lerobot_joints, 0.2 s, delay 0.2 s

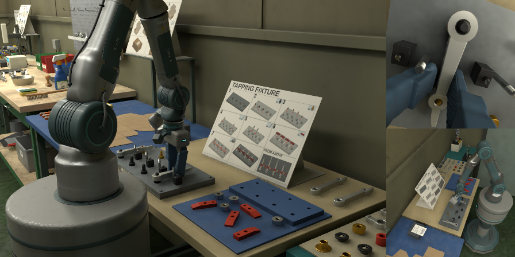R joints -14 24 140 11 16 9, 367 97 34, 0 5 -100, 10 99 5, 19. Torso joints 225. Base. Camera -405 -975 560, 60 75 -28, 78 -63 -3
{"j1.pos": -13.9, "j2.pos": 23.8, "j3.pos": 139.6, "j4.pos": 11.1, "j5.pos": 16.0, "j6.pos": 8.9, "grip.pos": 21, "t1.pos": 225.4, "forward.pos": 0.0, "left.pos": 0.0, "turn_left.pos": 0.0}

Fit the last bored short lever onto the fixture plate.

{"j1.pos": -14.0, "j2.pos": 21.8, "j3.pos": 139.6, "j4.pos": 9.9, "j5.pos": 18.1, "j6.pos": 10.3, "grip.pos": 21, "t1.pos": 225.5, "forward.pos": 0.3, "left.pos": 0.2, "turn_left.pos": 0.0}
